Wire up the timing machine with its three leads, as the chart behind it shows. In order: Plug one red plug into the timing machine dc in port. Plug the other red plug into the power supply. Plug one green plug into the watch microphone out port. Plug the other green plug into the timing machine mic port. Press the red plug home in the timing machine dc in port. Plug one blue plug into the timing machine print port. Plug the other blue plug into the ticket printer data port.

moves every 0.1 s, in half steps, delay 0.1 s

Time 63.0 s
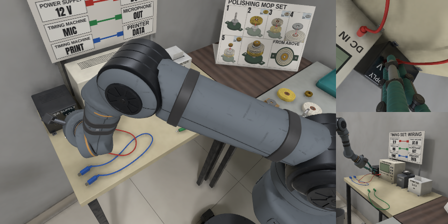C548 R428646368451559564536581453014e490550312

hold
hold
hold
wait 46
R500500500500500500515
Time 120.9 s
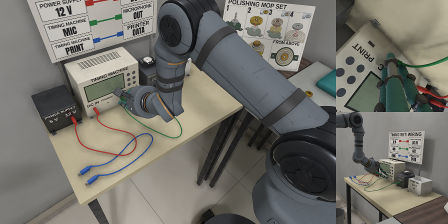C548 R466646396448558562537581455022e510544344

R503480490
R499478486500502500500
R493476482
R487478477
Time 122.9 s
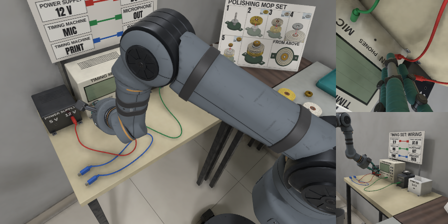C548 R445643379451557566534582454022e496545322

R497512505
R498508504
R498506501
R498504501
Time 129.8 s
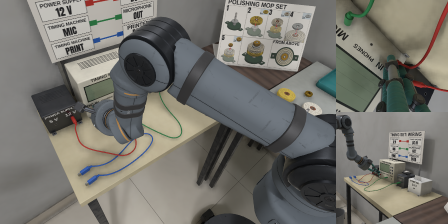C548 R444646380452558565535581453014e496547323

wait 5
R495498509
R497498505
R498498504
R500498500
R502500499
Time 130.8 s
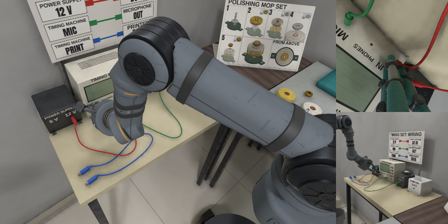C548 R444646380452558565535581453014e496547323

hold
R503500498
hold
hold
hold
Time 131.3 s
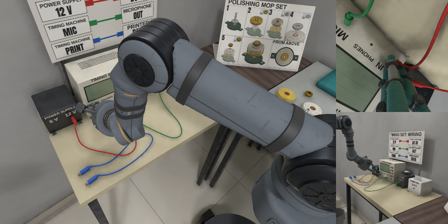C548 R444646380451557566534582454014e496547323

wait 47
R503500498500500500515
R503498498500500500508
hold
hold
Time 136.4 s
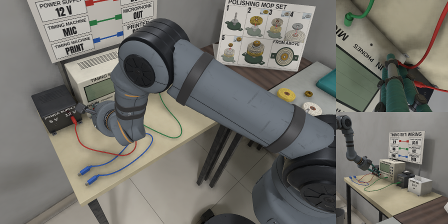C548 R445645380451557566534582454022e496547323

R498502501
hold
hold
R500498497
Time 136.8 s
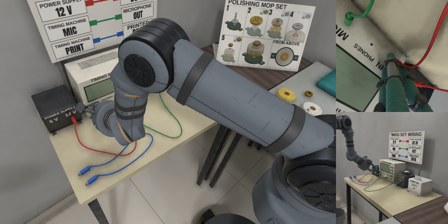C548 R444646380451557566534582454022e496547323

R502494496
R503492495
R505492493
R504492492
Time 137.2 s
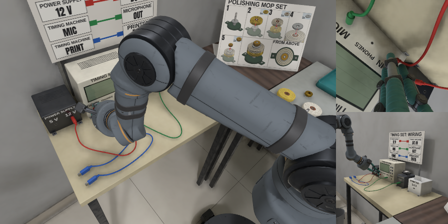C548 R445644379451557566534582454022e496546322

R503490490
R506490488500496500500
R507490487500492500500
R506488488500488500500
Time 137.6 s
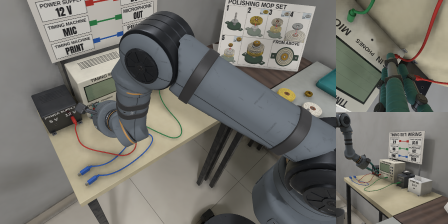C548 R446642376449557564535582455022e497543321

R503488488500484500500
R503490485500480500500
R503490482500478500503
R505490481499478498500
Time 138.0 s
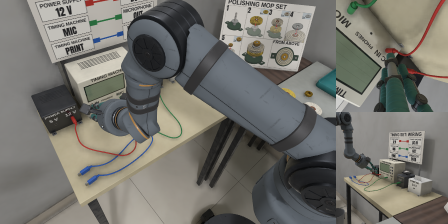C548 R447640373441557557541582461023e500540324

R505488478500478500500
R504488476500474500500
R503492475500472500500
R501492476498472501500
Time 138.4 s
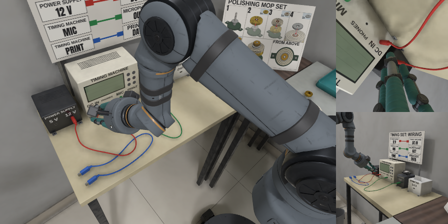C548 R448637368432557545548582469025e504536330

R503494475498472501500
R504494473500472500500
R504494473500470500500
R503494472500468500500
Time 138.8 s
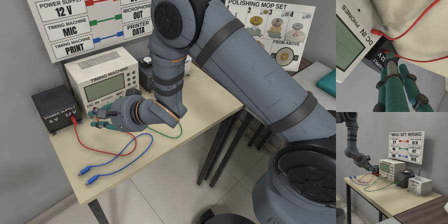C548 R449636362424557530553582480025e508535337

R502496470498468501500
R502498470498468501500
R502500470499468498500
R502500470499468498500
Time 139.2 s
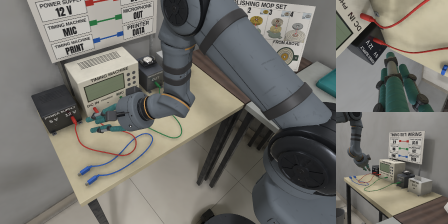C548 R450635355419557512557582492025e511534345

R501502469500468500500
R501502469500468500500
R501502469500468500500
R502504470498468501500
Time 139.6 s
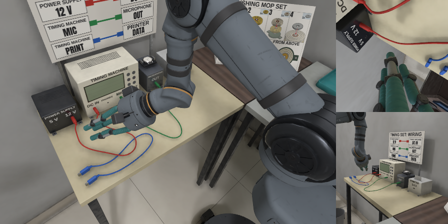C548 R450635348419558493557582506025e513534351

R503506472498468501500
R502508473500468500500
R502510473500470500500
R502510473499472498500
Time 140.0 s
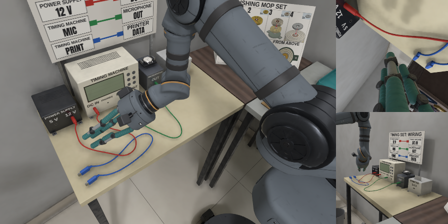C548 R450637342422557474554582519025e512536357

R501510476499472498500
R502510480500474500500
R502510483500474500500
R501512482500476500500
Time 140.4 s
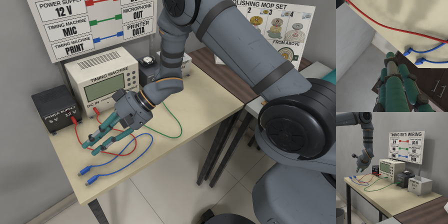C548 R451639338429558459550582529025e511539360

R500514484500478500500
R499514486500478500500
R497512487500480500500
R497512490500482500500
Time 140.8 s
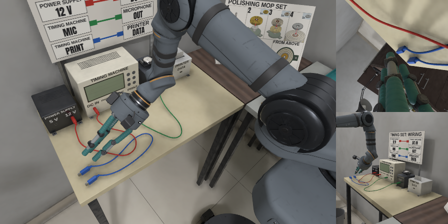C548 R451642335437558448545582537025e508543362

R497512490500484500500
R498510494500490500500
R498508494500494500500
R498508497
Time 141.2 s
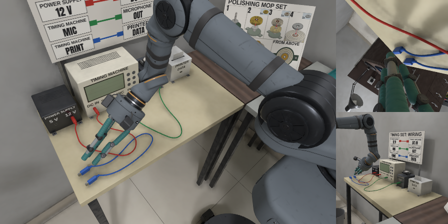C548 R450644333442558443541582540025e507546362

R496508498
hold
hold
hold
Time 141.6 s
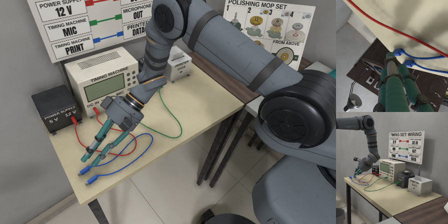C548 R450645333442558442541582540025e506547362

R498500497498500501509
R495502497497500502500
R492504496498500504500
R489506496497502505500
R488506492497500505500
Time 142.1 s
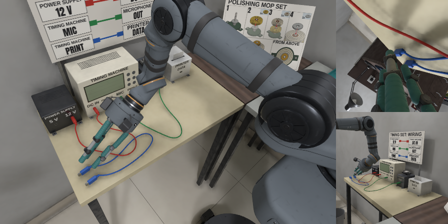C548 R448646332441555442539583539034e506550362

R489508493495500504500
R489508496495500504500
R492510496
R493508495498500504500
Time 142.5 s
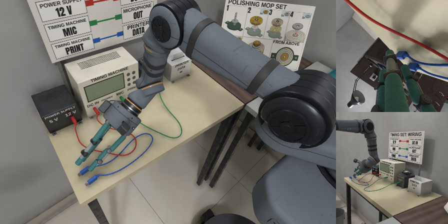C548 R446648330439552440537586536034e505554362

R495506494498500504500
R498504497
R500506500
R498504501
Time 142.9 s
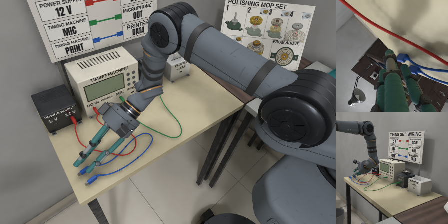C548 R445649330438550439535587535034e504556362

R495502504
R494500505
R494500505
R494500505
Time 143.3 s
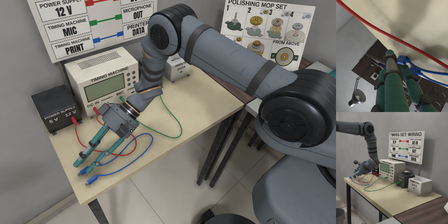C548 R444650330438550439535587535034e504557362

R495500507
R495500507
R495500507
R498498504
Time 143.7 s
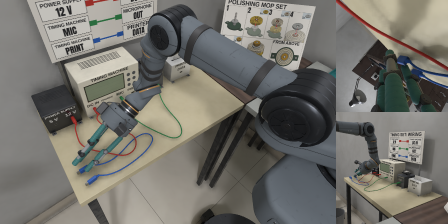C548 R443650331438550439535587535034e504557363

R503498500
R508498497
R510500497
R509500498
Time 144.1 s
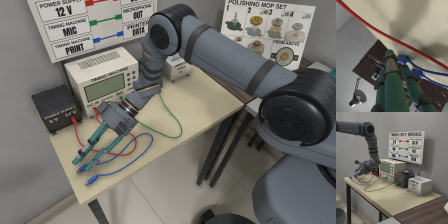C548 R444649331438550439535587535034e505557363

R507500499
hold
hold
hold
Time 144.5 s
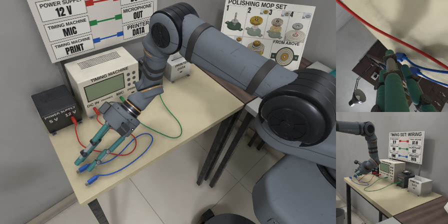C548 R445649331438550439535587535034e505556363

R500496500500508500500
R500492500497516500500
R502494496497512500500
R501498494500504500486
